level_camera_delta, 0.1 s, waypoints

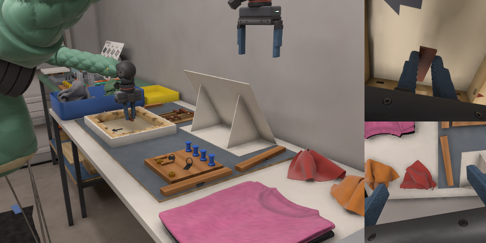R 210 121 1008, 0 100 0, -64 0 76, 110. L -252 449 1517, 1 100 0, 88 -1 48, 19. Base. Camera 530, -1 30 95, 100 4 0

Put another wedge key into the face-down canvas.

R500500500500500500500 L470504451499500500481 B500500501
